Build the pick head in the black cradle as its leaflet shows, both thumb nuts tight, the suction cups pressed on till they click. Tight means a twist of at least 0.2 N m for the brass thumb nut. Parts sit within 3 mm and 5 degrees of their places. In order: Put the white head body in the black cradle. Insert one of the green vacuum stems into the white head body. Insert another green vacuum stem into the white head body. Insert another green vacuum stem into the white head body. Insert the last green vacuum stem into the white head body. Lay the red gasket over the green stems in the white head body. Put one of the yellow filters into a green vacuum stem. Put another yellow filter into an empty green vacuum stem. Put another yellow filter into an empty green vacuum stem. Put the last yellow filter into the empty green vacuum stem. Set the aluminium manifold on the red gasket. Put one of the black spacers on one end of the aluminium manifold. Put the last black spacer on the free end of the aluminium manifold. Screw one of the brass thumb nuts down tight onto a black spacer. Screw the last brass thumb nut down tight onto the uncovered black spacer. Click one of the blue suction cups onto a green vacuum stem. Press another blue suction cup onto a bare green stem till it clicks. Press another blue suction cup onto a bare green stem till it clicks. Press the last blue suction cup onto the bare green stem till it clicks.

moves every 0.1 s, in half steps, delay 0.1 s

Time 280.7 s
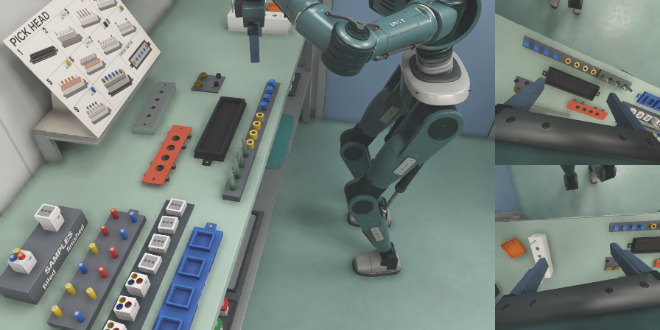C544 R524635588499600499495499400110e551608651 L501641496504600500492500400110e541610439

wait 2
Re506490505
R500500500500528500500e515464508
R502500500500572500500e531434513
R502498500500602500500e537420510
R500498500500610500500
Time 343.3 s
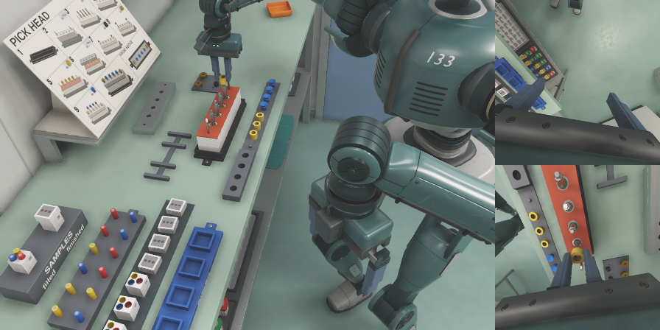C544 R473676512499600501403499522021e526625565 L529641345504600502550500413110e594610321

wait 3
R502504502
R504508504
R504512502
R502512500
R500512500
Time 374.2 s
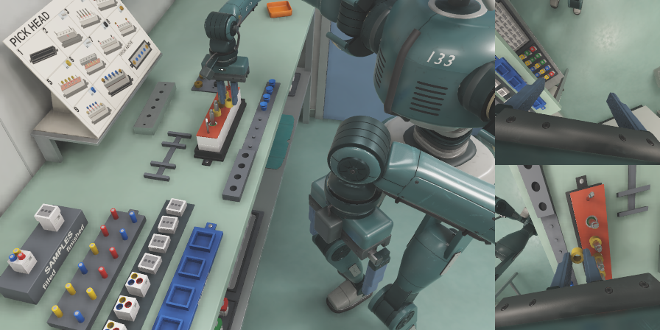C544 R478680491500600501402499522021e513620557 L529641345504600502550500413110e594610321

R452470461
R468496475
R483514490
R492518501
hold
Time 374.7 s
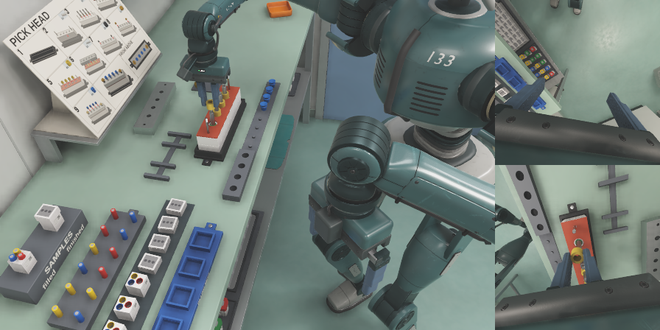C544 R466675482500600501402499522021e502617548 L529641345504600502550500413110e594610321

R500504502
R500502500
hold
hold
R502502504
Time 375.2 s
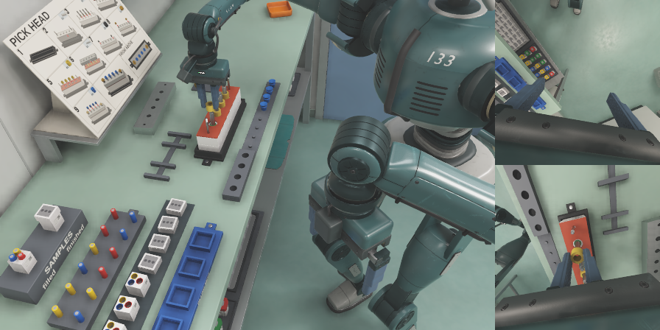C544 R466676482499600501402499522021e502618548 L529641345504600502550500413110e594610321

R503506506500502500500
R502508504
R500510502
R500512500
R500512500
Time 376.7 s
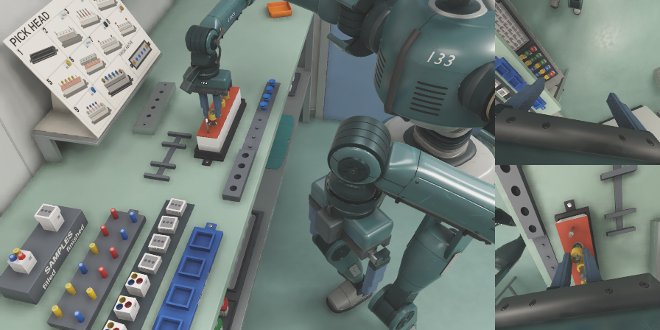C544 R467684483499600501403499523021e503619549 L529641345504600502550500413110e594610321

R500512500
R498512500
R498510500
R498510500
R500510500
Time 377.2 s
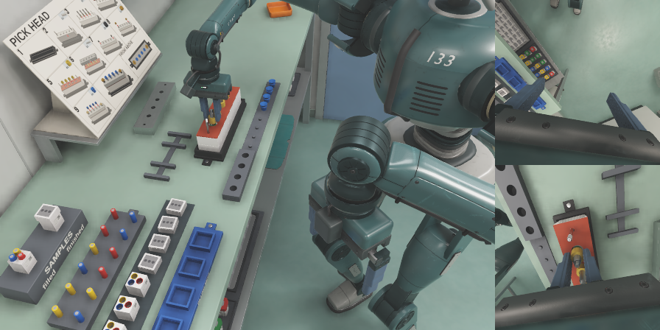C544 R466687483499600501403499523021e502620548 L529641345504600502550500413110e594610321

R500512500
R500512500
R500510500
hold
hold
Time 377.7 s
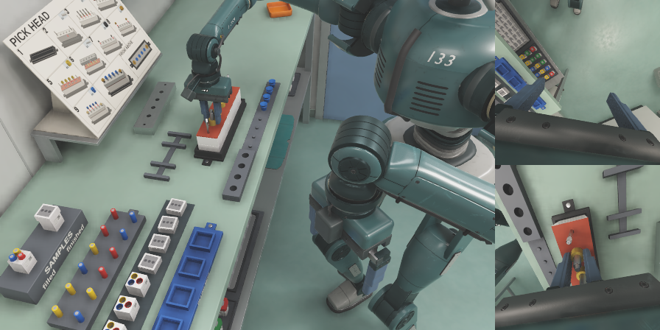C544 R466689483499600501403499523021e502620548 L529641345504600502550500413110e594610321

R500500500
hold
hold
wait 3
R500500500500500500515
R500500500500500500513
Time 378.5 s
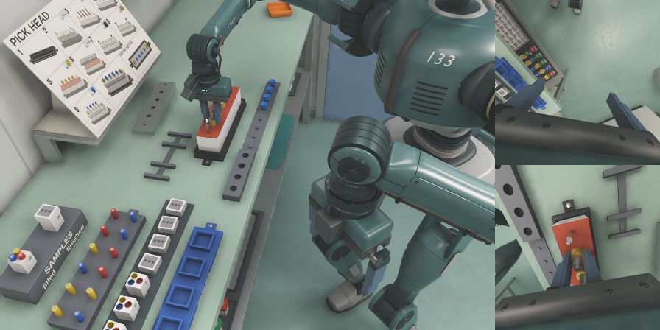C544 R466689483499600501403499523021e502620548 L529641345504600502550500413110e594610321

hold
hold
R500488500
R498458502
R492434503502500500500
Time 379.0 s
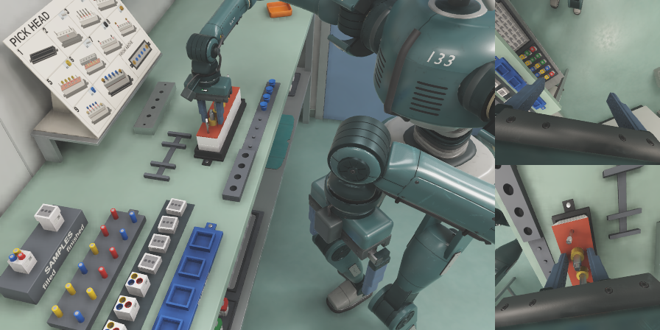C544 R466689483499600501403499523034e502620548 L529641345504600502550500413110e594610321

R481426506506498501500
R471442509516494500500
R462474514528492501500
R454500516534490501540
R446514519538488502540
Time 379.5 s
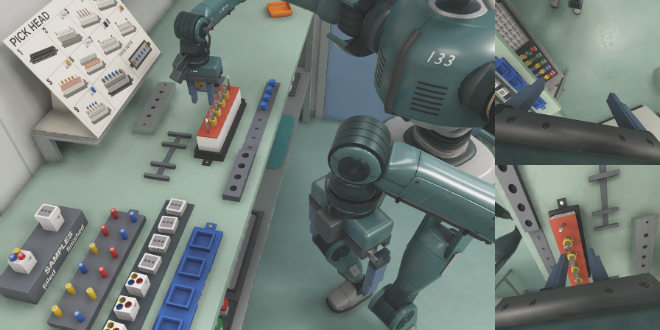C544 R462674485499600509402497520034e499617544 L529641345504600502550500413110e594610321

R442518520538486500540
R438518520538486500539
R436516520538488502500e466496438
R436514522538488504500e470498439
R438514522538486502500e474500439
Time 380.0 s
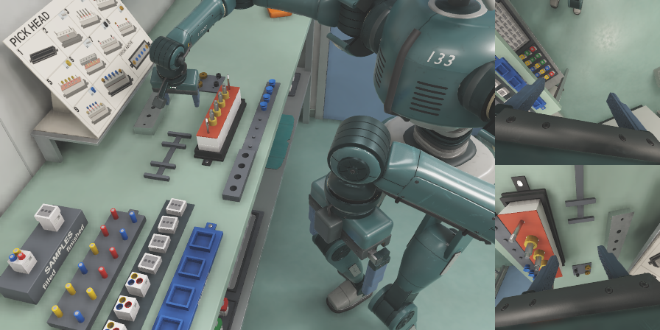C544 R445678492495589544400492506074e488617529 L529641345504600502550500413110e594610321

R442514520538486502500
R442512518538488502500
R442514518538488502500
R444518517536486502500
R452528515532488503500
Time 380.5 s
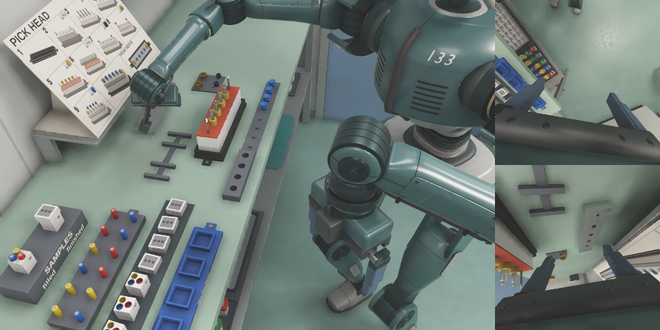C544 R429681498488569571401492492086e482619511 L529641345504600502550500413110e594609321

R465536511522492502500
R481544504510494501500
R494538501
R498520500
hold
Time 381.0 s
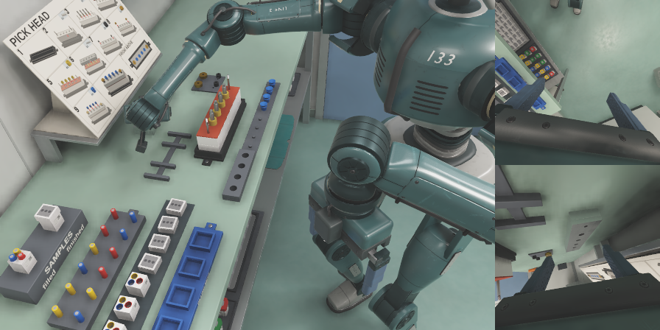C544 R421689500483556581402493484086e481626501 L529641345504600502550500413110e594609321

hold
R495510514
R489522527
R489528535
R488528537
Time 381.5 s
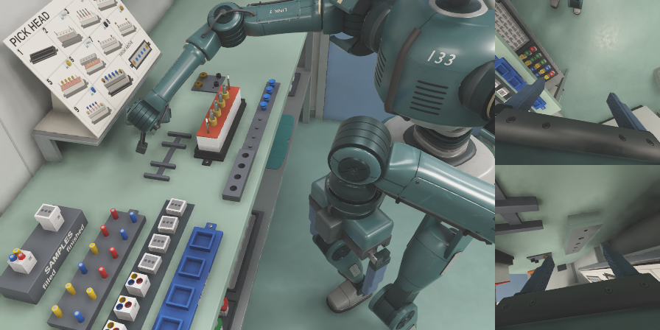C544 R420691502483556581402493484086e481627501 L529641345504600502550500413110e594610321

R490526537
R492528535
R492528535
R492526537
R495524534
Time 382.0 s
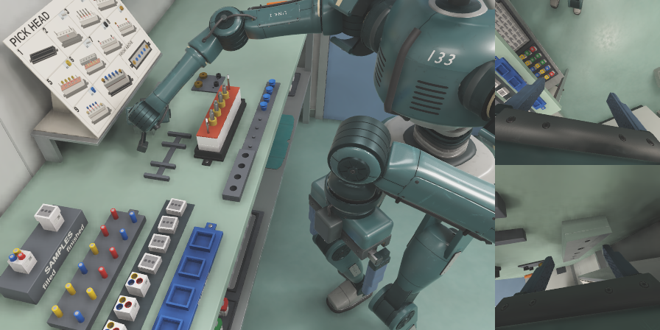C544 R418699512483556581402493484086e482631504 L529641345504600502550500413110e594610321

R497520526
R499512514
hold
hold
R500498500500500500461
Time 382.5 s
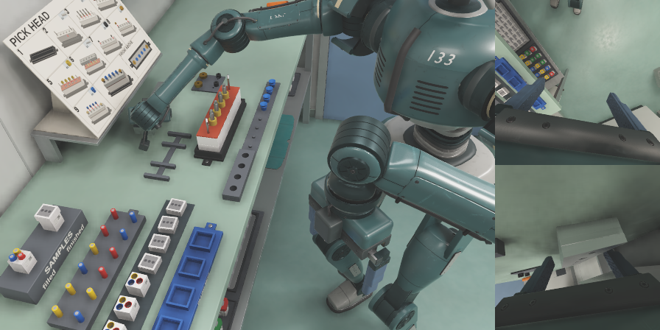C544 R417703518483556581402493484086e482633505 L529641345504600502550500413110e594609321

hold
R500500500
hold
hold
hold
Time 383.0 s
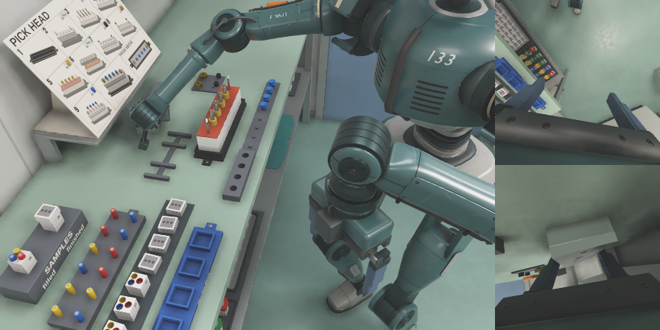C544 R417703518483556581401492485063e482633505 L529641345504600502550500413110e594609321

R500506500
R506506497500506500500
R515506493500514500500
R521508490500518500500
R525508488498520500500
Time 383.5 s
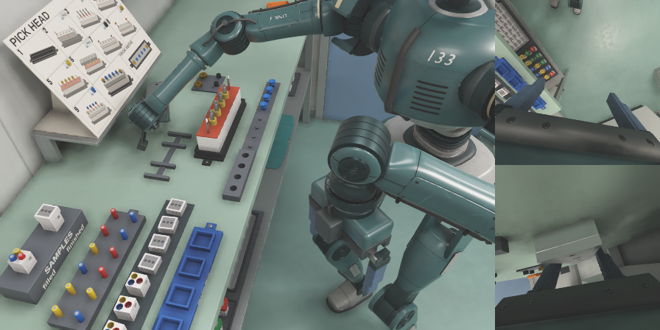C544 R418703518486556582401493488059e482634503 L529641345504600502550500413110e594610321

R523508486498520502500
R519508488498518502500
R513508491
hold
hold
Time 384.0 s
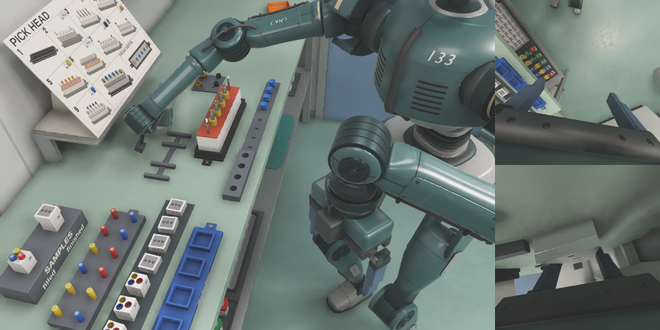C544 R423703516499555583400494504059e482636499 L529641345504600502550500413110e594610321

hold
R500500500500500500500
hold
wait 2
R500500500500500502514
hold
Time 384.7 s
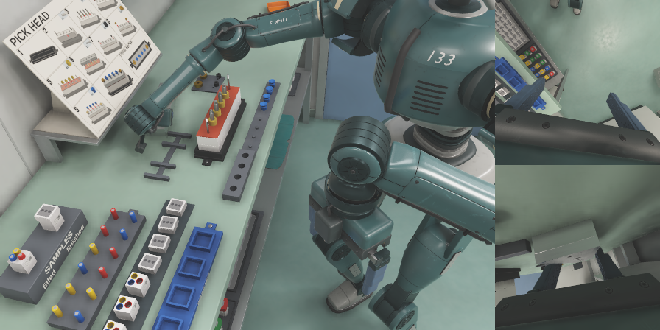C544 R423703515500555583400494503059e482636499 L529641345504600502550500413110e594610321

hold
hold
R500492500500502500500
R500470502498502502500
R501454506494502501500
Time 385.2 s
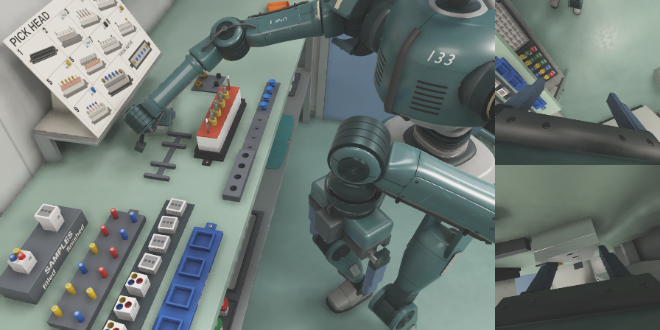C544 R423701515500555583400493504073e482635499 L529641345504600502550500413110e594609321

R505458511486504503500
R507474511475506506505
R505486509467508507500
R505494509463508508500
R503496506463508508500
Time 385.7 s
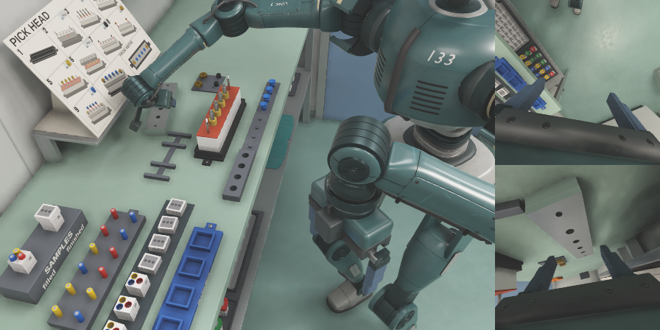C544 R425694517500571571401490510078e483626513 L529641345504600502550500413110e594610321

R505498507463510506500
R506498505463510506500
R505498507463508508500
R505496509463508508500
R503496508463508508500
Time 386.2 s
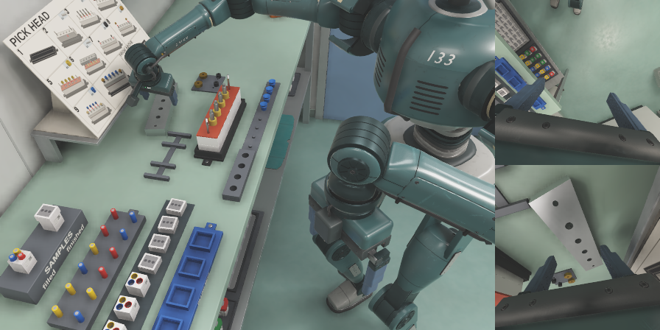C544 R426694518499590543403488522078e489623529 L529641345504600502550500413110e594610321

R501498506463508508500
R502498504463508506500
R502500504465508507500
R502502504469508507500
R503508508480506504500
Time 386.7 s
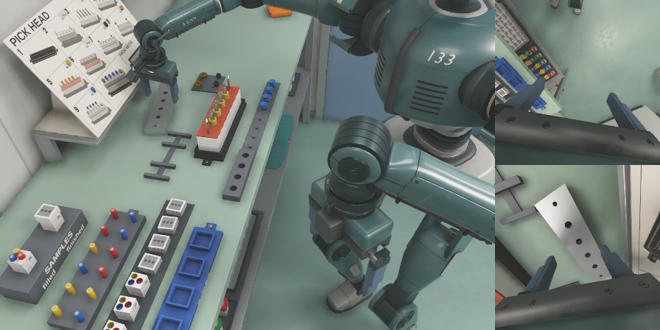C544 R426693518495599515406490531078e496622541 L529641345504600502550500413110e594610321

R505510509490502501500
R502506504496500502500
hold
hold
R500484500500498500500
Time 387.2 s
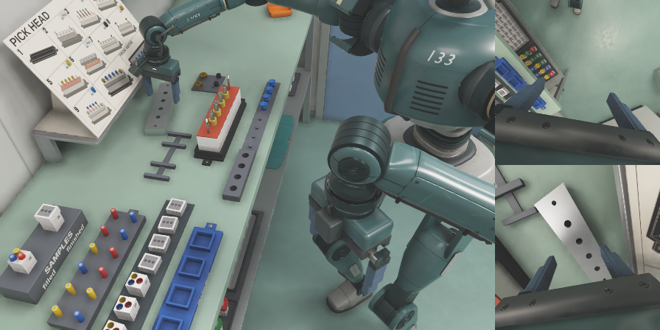C544 R427695520493600504407492535078e499622545 L529641345504600502550500413110e594609321

R500470502500494502503
R500472504501484506500
R499486506503476508500
R495498508503472510495
R495502510503470510500
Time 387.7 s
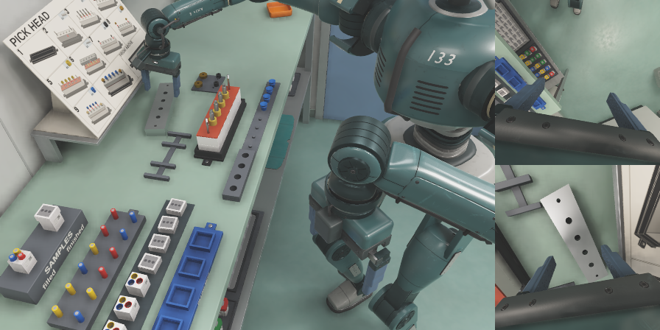C544 R427690520488599504404488525081e501621547 L529641345504600502550500413110e594609321

R497508508501472510500
R497514506501476508500
R498524504502486504500
R498530504
R500520502
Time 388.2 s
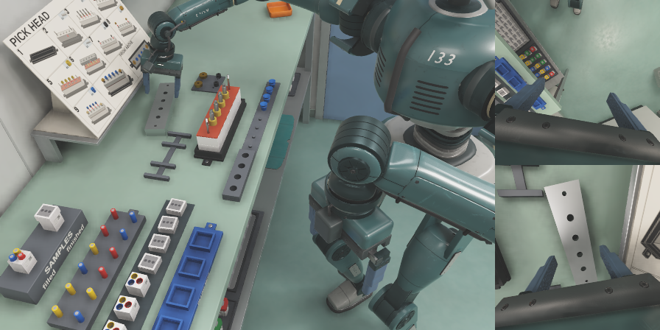C544 R425694522480598503402480503076e504622550 L529641345504600502550500413110e594609321

hold
hold
R500500500
R500504500
R498514500
R494524497
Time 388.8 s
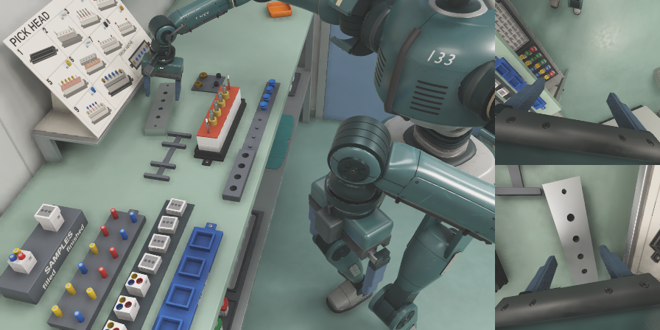C544 R425696522480598503402480503076e504622550 L529641345504600502550500413110e594609321

R492532497
R492536499
R494534501500500502500
R494528499
hold
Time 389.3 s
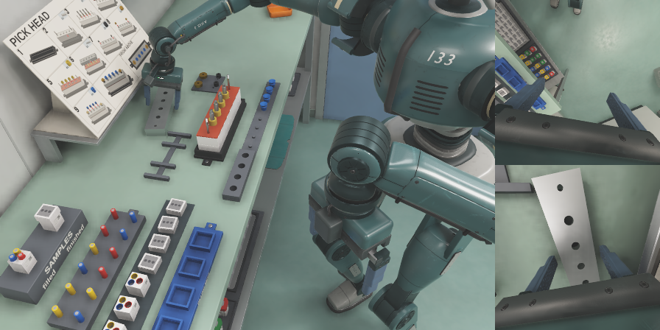C544 R424703522480598503402480503076e502624547 L529641345504600502550500413110e594610321

R498504500
hold
R500500500500500500471
hold
hold
hold
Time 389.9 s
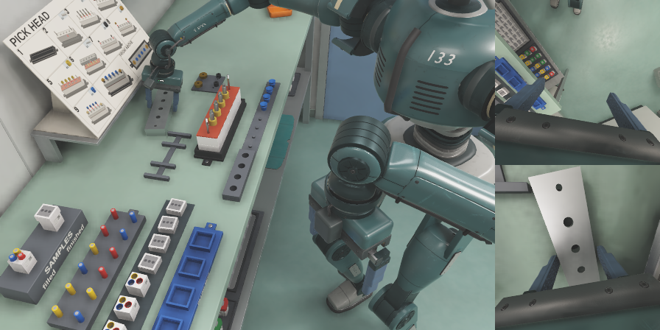C544 R423705522479598503402479503062e501625547 L529641345504600502550500413110e594609321

hold
hold
R500484500
R502456496
R515430487500502502500
R543416470498508500500
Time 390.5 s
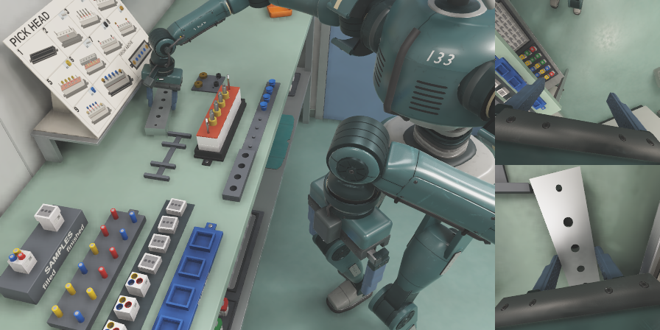C544 R423704522480598503402480503059e502624547 L528641345504600502550500413110e594610321

R562412458498512500500
R569416449500514502500
R572422445500514502500
R572422445500514500500
R565426450500512500500
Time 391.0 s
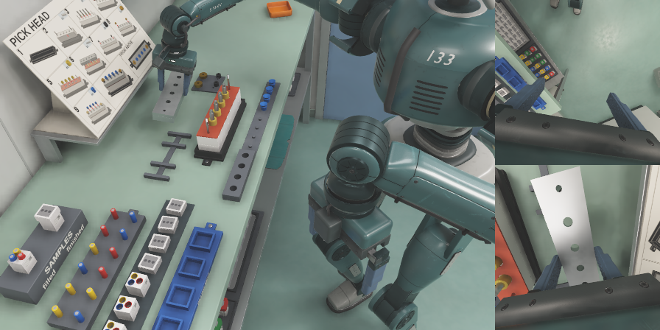C544 R439682511480598505403479513058e510620555 L528641345504600502550500413110e594609321

R557440455498512500500
R544466466498508500500
R528490479500504500500
R515502489500502500500
hold
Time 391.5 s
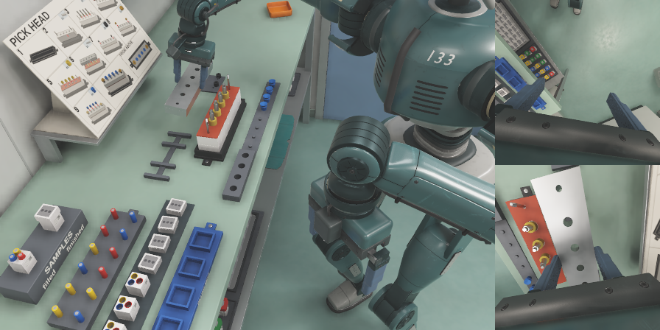C544 R452671502481598506404480521058e511619556 L529641345504600502550500413110e594609321

hold
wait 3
R500492498
hold
hold
hold
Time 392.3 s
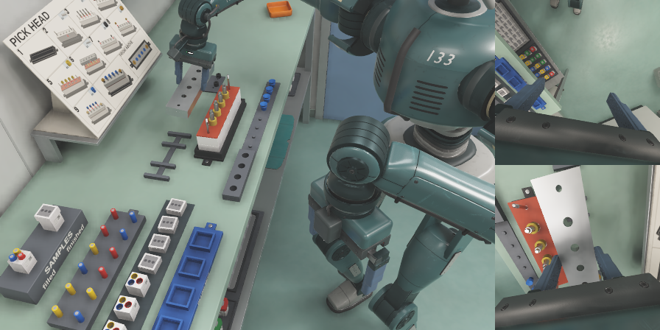C544 R452672501481598506404480522058e511619556 L528641345504600502550500413110e594609321

R523494494500500498500
R544492486499500494500
R564490482499500490500
R570490481497500488500
R560494486497500490500
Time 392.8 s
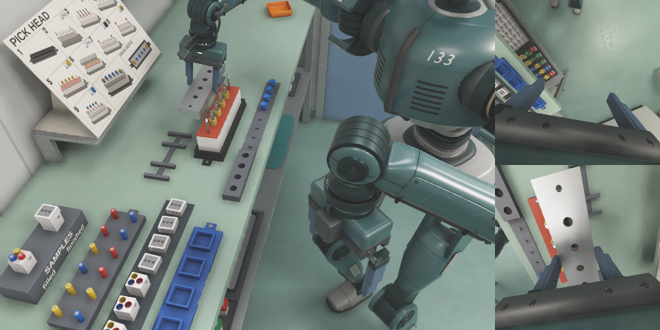C544 R460671499485599505404484522058e513619557 L528641345504600502550500413110e594609321

R543498494499500494500
R522502500500500496500
R510506501
hold
hold
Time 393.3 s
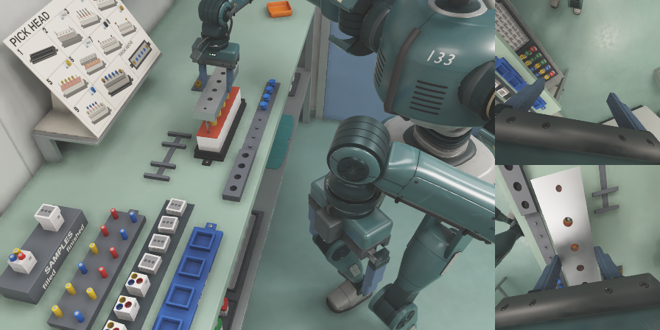C544 R470673497491599504403490522058e515619559 L528641345504600502550500413110e594609321

hold
R500496500
R500498498
R500500498500500498500
R500500498
R500500500
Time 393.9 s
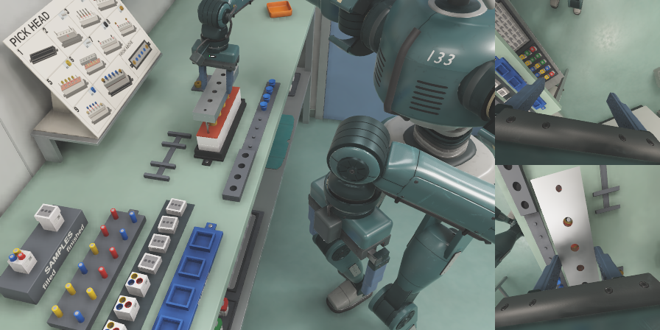C544 R470674497492600504403491522058e515619559 L528641345504600502550500413110e594610321

R500502500
R500504498
R502504498
R502502498
R502500500
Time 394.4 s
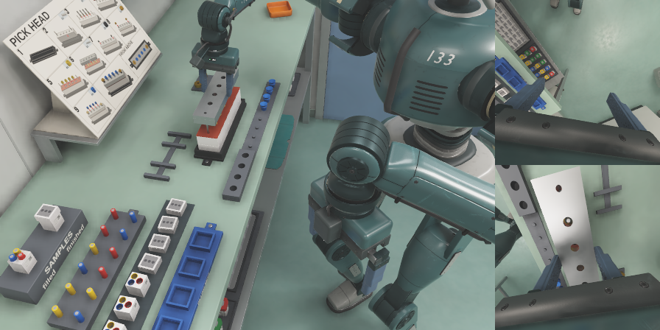C544 R470676497492600504403491522058e515619558 L528641345504600502550500413110e594610321

R502500500
R502500500
R500500500
R498502500498500498500
R498502500498500496500
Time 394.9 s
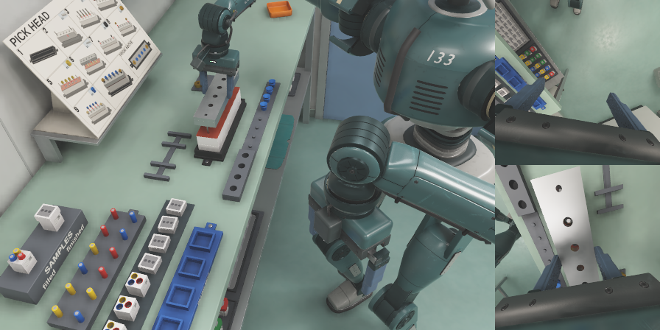C544 R470677497492600504403491522058e515619558 L529641345504600502550500413110e594610321

R500504502498500496500
R500504502
R500506500
R500506498500500500500
R500506498
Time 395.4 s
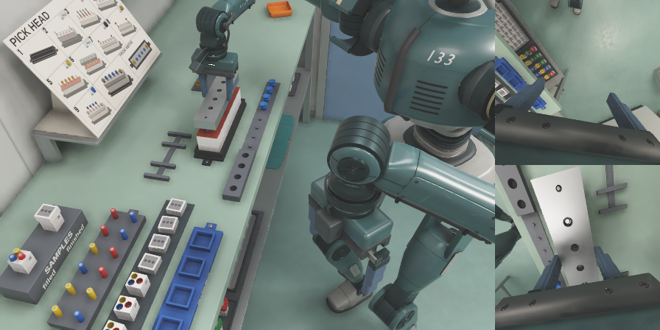C544 R469680497494600503403494522058e514619558 L529641345504600502550500413110e594610321

R500504500
R502504500
R502506500
R502508500
R500508498
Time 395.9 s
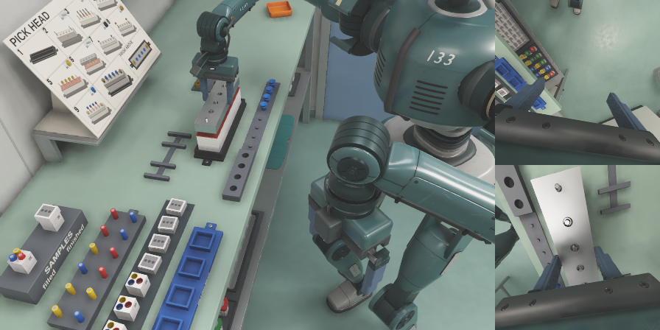C544 R470683497495600503403494522058e514619558 L528641345504600502550500413110e594610321

R500506498
R500504498
R500504498
R500504498
hold
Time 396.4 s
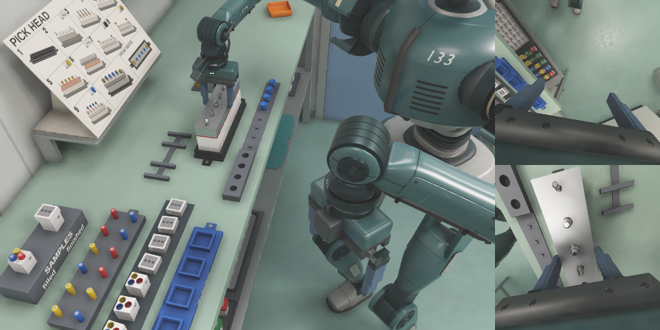C544 R469686497495600503403494522058e514620558 L529641345504600502550500413110e594609321

R500494500
hold
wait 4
R500500500500500500514
R500500500500500500512
hold
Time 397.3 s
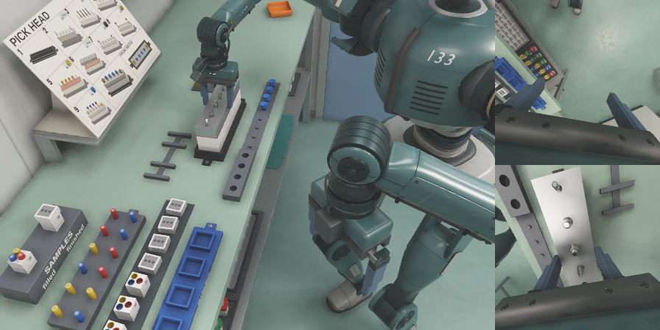C544 R469686497495600503403494522058e514620558 L529641345504600502550500413110e594609321

hold
hold
hold
R502500500
hold
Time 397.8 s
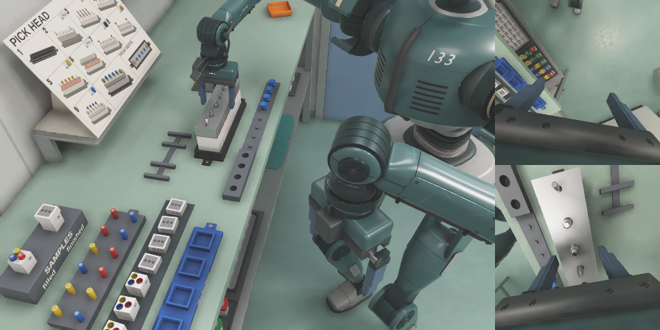C544 R469686497495600503403494522070e514620558 L529641345504600502550500413110e594610321

R500494500
R500466500
R499440508
R494440542500504498500
R488458577500508498460
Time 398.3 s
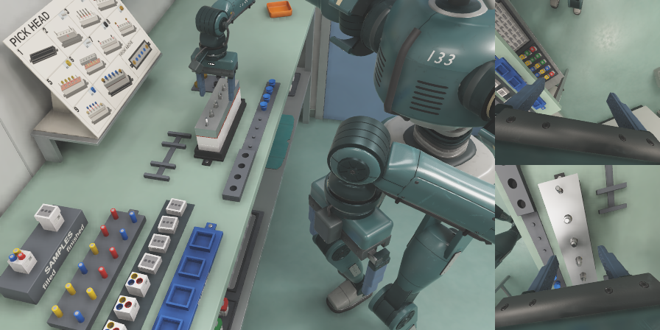C544 R469678498495600503403494522070e515619558 L529641345504600502550500413110e594610321

R488484601498512498500
R487502609498512498500
R487510609500512498500
R487510611500512498500e544498518
R489508613500512498500e539500514
